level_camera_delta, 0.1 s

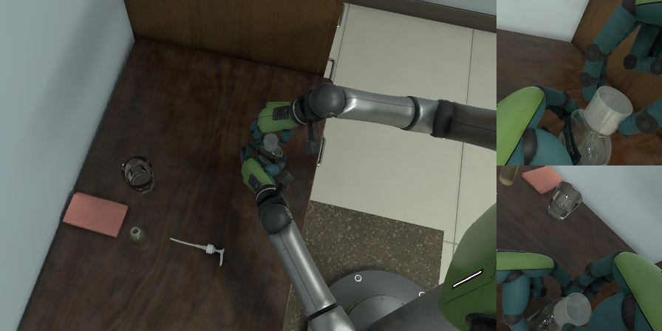R 78 1178 581, -1 100 0, -99 -1 13, 27, tips 14 24 124, 24 66 126, 6 66 125, -10 43 56, -22 42 51. L 79 1248 583, 41 47 78, 88 1 -47, 60, tips 15 -7 124, 24 -82 125, 6 -83 125, -10 -43 56, -22 -42 51. Camera 1338, 2 92 40, 100 -2 0

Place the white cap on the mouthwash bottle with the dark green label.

R499497500500547501485t506535487i497481493m500486494r500500500l501499500 L501501500500500500485t502462493i499518497m499519496r500501500l500500500
